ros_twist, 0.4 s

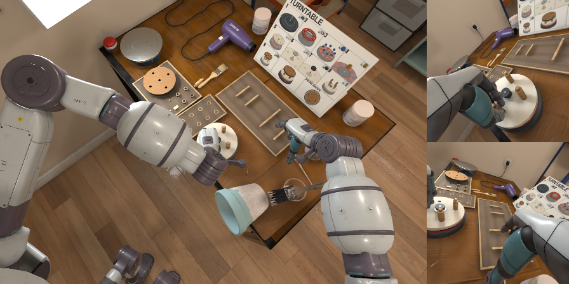R 865 -250 868, -12 13 -99, 74 68 0, 85, tips 21 -14 152, 21 130 153, 9 54 93. L 712 -25 841, 1 2 -100, -77 -63 -2, 6, tips 22 -44 153, 34 -68 154, 8 -72 154. Base. Camera 481 -184 1695, 29 18 -94, 51 -86 -1

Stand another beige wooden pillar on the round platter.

right_twist: {linear: {x: 0.000, y: 0.000, z: 0.000}, angular: {x: 0.00, y: 0.00, z: 0.00}}
right_gripper: {position: 0.085}
right_thumb: {thumb_x: 0.000, thumb_y: 0.000, thumb_z: 0.000}
right_index: {index_x: 0.000, index_y: 0.000, index_z: 0.000}
right_middle: {middle_x: 0.000, middle_y: 0.000, middle_z: 0.000}
left_twist: {linear: {x: 0.000, y: 0.000, z: 0.000}, angular: {x: 0.00, y: 0.00, z: 0.00}}
left_gripper: {position: 0.009}
left_thumb: {thumb_x: 0.000, thumb_y: 0.013, thumb_z: 0.001}
left_index: {index_x: 0.002, index_y: -0.010, index_z: 0.002}
left_middle: {middle_x: 0.000, middle_y: -0.011, middle_z: 0.003}
cmd_vel: {linear: {x: 0.000, y: 0.000}, angular: {z: 0.000}}
